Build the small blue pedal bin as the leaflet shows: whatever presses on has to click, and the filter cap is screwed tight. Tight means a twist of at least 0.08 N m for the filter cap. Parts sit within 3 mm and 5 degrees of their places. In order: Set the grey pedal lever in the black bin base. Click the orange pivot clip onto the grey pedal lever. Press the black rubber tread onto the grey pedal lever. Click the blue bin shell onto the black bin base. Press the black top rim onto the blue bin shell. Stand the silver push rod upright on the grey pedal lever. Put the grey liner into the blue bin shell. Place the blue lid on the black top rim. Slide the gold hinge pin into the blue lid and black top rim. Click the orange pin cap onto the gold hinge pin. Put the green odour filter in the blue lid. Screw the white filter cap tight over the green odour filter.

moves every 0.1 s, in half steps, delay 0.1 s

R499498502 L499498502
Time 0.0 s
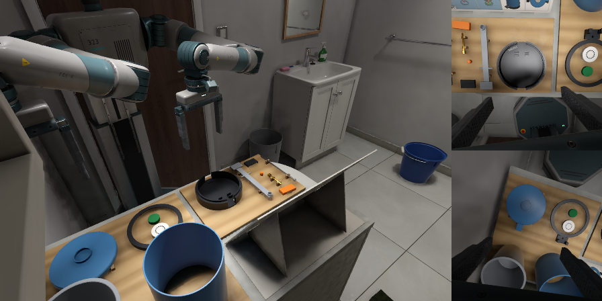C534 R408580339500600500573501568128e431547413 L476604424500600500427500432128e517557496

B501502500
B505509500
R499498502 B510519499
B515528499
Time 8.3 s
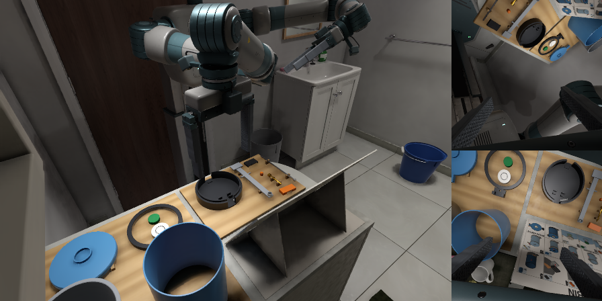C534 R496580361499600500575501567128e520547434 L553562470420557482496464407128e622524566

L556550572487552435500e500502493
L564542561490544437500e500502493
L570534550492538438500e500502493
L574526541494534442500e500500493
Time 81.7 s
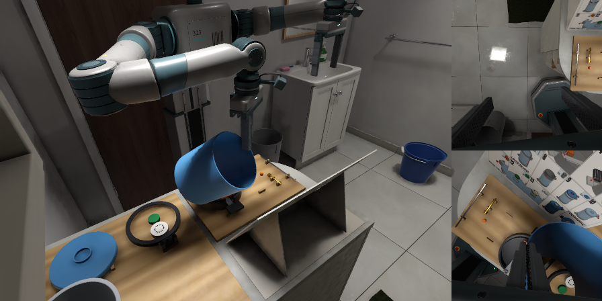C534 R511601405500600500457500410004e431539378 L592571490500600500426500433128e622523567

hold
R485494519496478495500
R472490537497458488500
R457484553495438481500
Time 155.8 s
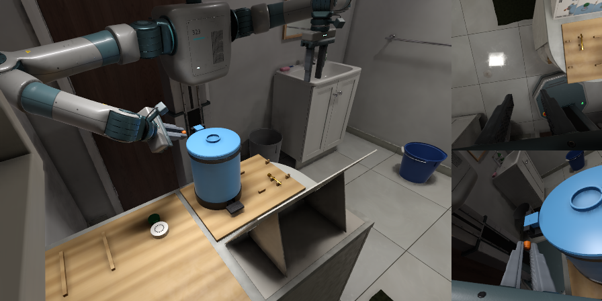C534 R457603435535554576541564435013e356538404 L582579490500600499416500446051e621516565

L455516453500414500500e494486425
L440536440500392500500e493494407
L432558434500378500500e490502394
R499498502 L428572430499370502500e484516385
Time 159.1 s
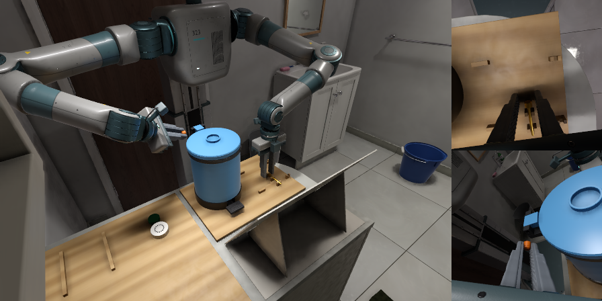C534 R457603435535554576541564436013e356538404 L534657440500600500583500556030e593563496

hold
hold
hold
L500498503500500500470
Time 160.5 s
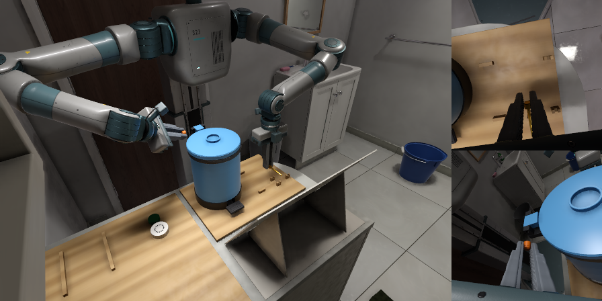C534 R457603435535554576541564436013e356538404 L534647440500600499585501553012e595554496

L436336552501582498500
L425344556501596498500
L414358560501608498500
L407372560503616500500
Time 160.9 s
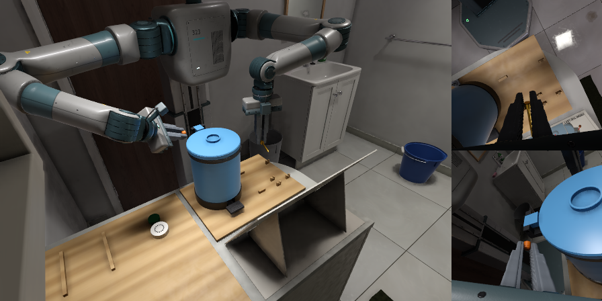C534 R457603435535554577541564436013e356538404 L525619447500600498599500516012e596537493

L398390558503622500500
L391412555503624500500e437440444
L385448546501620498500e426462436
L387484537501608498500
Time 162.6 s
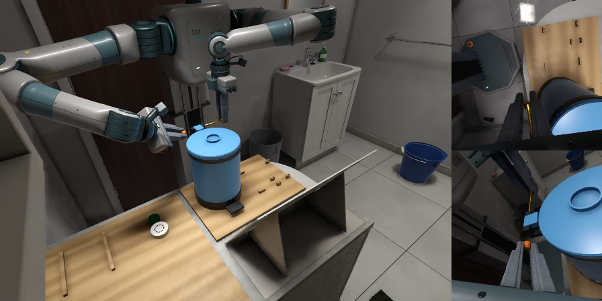C534 R457603435535554576541564436013e356538403 L492604458500600500554500416012e575527475

hold
L499498502
hold
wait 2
L503496502
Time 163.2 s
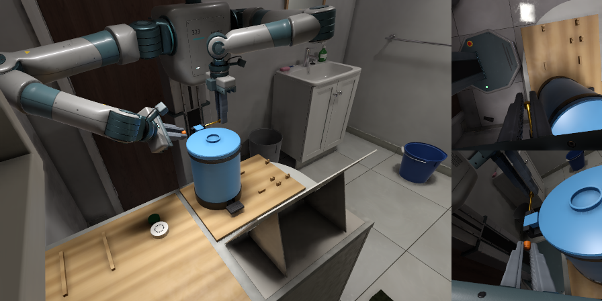C534 R457603435535554576541564436013e356538403 L491604457500600500554500416012e574527475

L503496500500502500500
L500496500
L497498500
L496498499500500500500
L496498499
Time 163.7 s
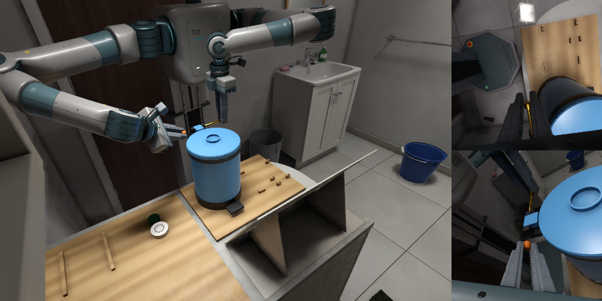C534 R457603435535554576541564436013e356538403 L492604457500600500553500415012e574527475

L497496500
L497498500
L497500500
L497502500
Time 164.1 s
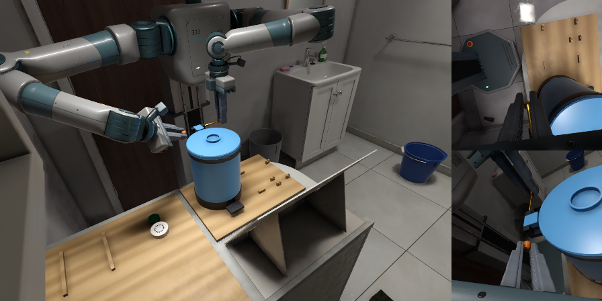C534 R457603435535554576541564436013e356538403 L491604457500600500554500416012e574527475

L498500503
L498498503
hold
L494498501
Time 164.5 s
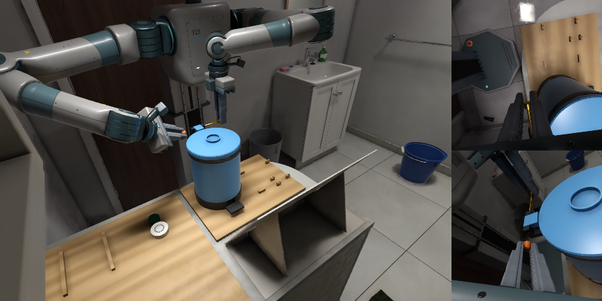C534 R457603435535554576541564436013e356538403 L491604456500600500554500416012e573527474

L491498498
L488498496
L486498495
L485498494
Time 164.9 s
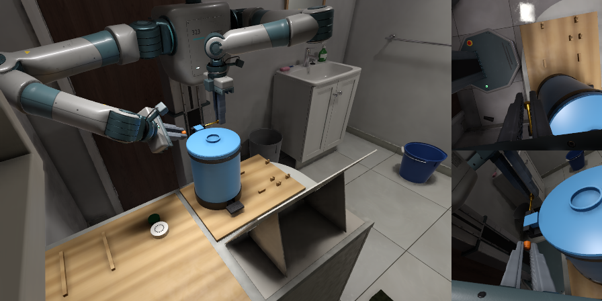C534 R457603435535554576541564436013e356538403 L490604456500600500554500416012e572527474

L485496494
L485496494
L485496494
L485498494
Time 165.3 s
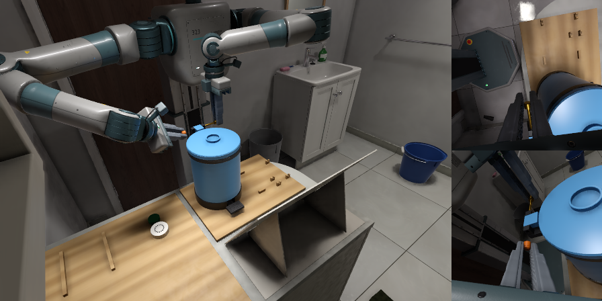C534 R457603435535554576541564436013e356538403 L487604454500600500554500416012e570527472

L485498494
L486498495
L486498495
L486498495
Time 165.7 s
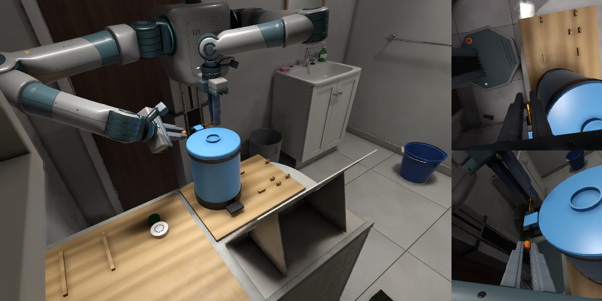C534 R457603435535554576541564436013e356538403 L485604453500600500554500416012e568527471

L486498495
L486498495
L486498495
L486498495
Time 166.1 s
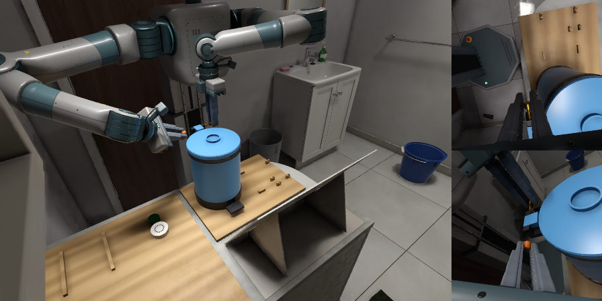C534 R457603435535554576541564436013e356538403 L483604451500600500554500416012e566527470

L486498495
L486498495
L486500495
L485500494
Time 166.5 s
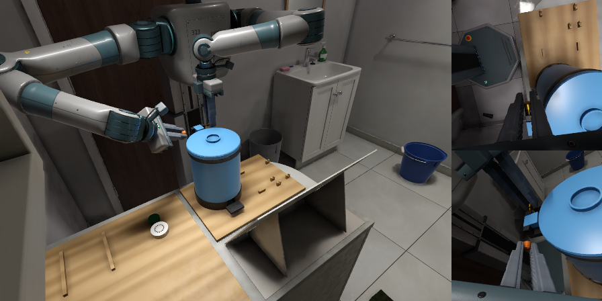C534 R457603435535554576541564436013e356538403 L481604450500600500554500416012e563527469

L486500495
L488498496
hold
hold
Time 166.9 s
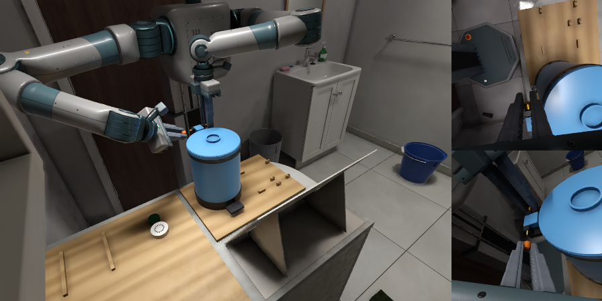C534 R457603435535554576541564436013e356538403 L479604449500600500554500416012e561528468

hold
hold
R506498512500498500500
R510496520
R511496521
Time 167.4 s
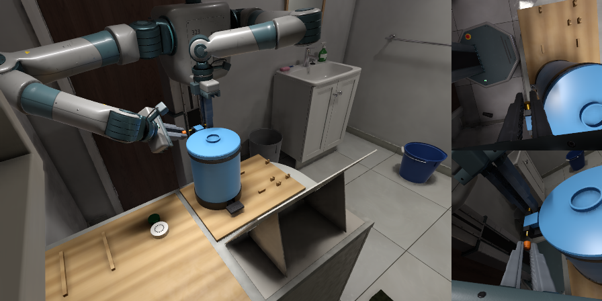C534 R458603436535554577542564436013e356538403 L479604448500600500554500416012e561528468

hold
R504498508
hold
hold
hold
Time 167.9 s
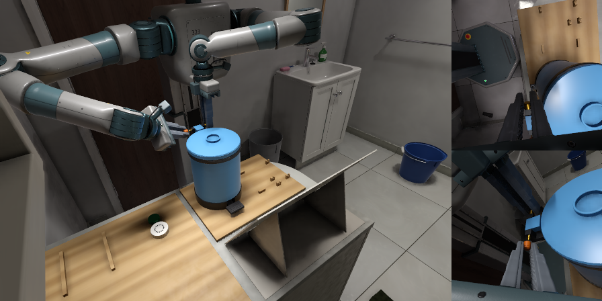C534 R459603438535554577542564436013e357538403 L479604448500600500554500416012e561528468

hold
R504498505
hold
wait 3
R500500503
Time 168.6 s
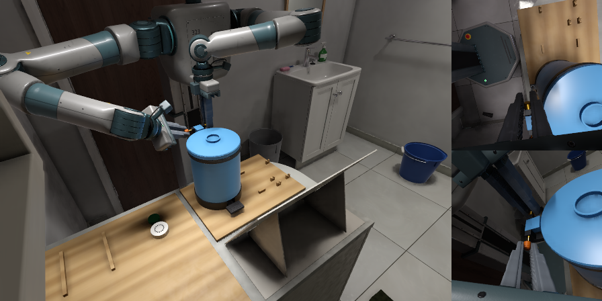C534 R459603438535554577542564436013e357538402 L479604448500600500554500416012e561528468

R500502503
hold
hold
hold
hold
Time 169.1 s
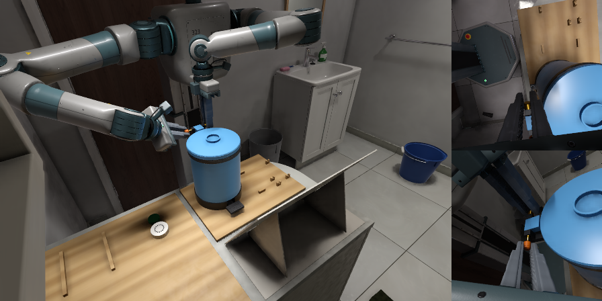C534 R459604438535554577542564436013e358538402 L479604448500600500554500416012e561528468

R500498503
R502498501
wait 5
R500496503
R504496505 L502498504
R507496508
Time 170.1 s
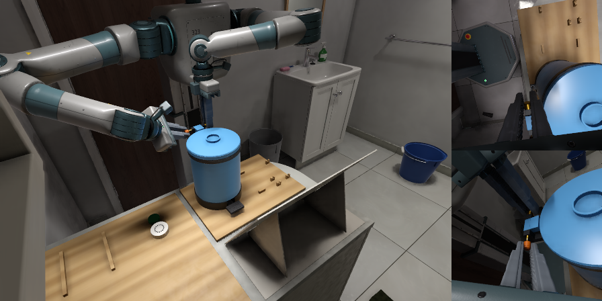C534 R459604437535554577542564436013e358538402 L479604448500600500554500416012e561528468

R510496510
R513498510 L502498504
R514498511
R513498510 L499498502
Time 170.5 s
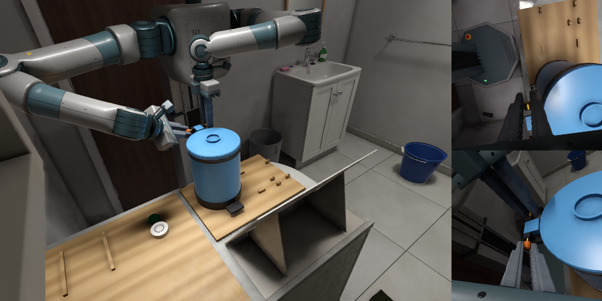C534 R461603438535554577542564436013e359538401 L479604449500600500554500416012e561528468

R510498510 L497498500
R508498509 L496500499
R506498509 L494500498
R506498509500500500500
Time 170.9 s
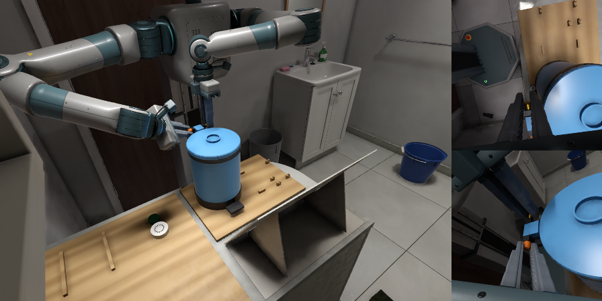C534 R462603439534554577542564436013e360539400 L479604449500600501554500416012e561528468

hold
L494498501
R504498508 L496498502
R502498507 L499498502
R499496504 L502498504
hold
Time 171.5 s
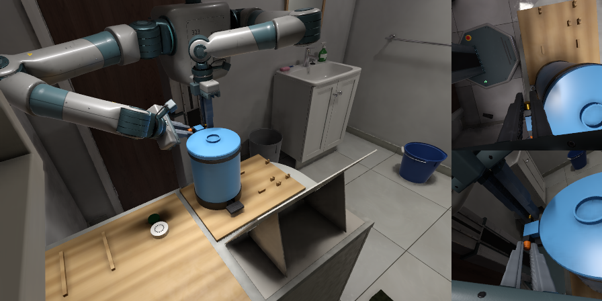C534 R462603439534554577542564436013e360539400 L479604448501600501554500416012e561528467

hold
R499498504
hold
hold
R500498503500500500514 L502498504500500500514
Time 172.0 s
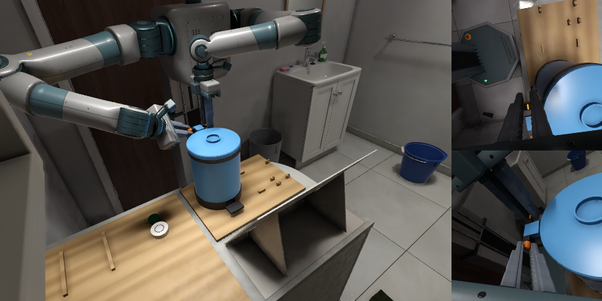C534 R462603439534554577542564436013e360539401 L479604448500600500553500415012e561528468

R500498503500500500509 L502498504500500500512
hold
hold
R495494494 L500486503
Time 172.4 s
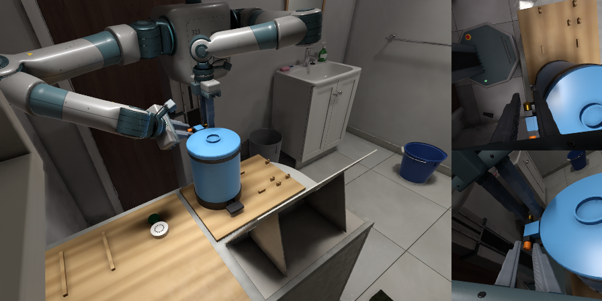C534 R462603439534554577542564436022e360539401 L479604449500600500553500415024e562528468

R484480468499500502500 L504458505
R468480433492504511500 L525432514
R444504395477514530500 L570418533
R426544369461526551500 L616420553
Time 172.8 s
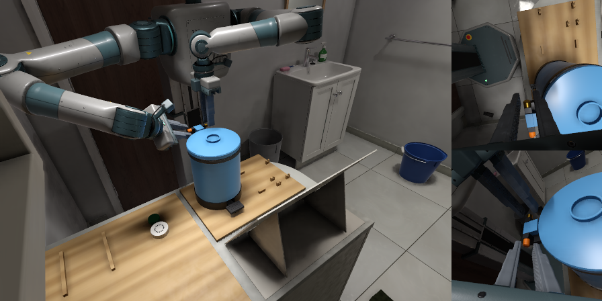C534 R460602435534555576541564435022e358538402 L480600449500600500553500415024e562525468

R415584360449540564500 L649432565
R413612364441548571534 L668444570501500498536
R412628368435556569500 L676452569
R415636373430560565500 L681456569e642478648
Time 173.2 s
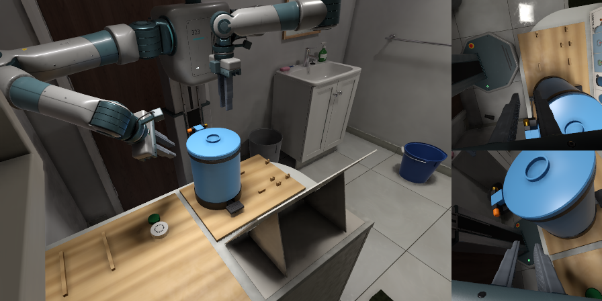C534 R449611415526578557511556418043e354536405 L499589457499600500553500415042e581518481

R422638381429560557500 L684460569
R431632395434556548500 L684462572
R448620416443546535500e525516477 L683466573
R464596438456534522500e527512475 L682468575
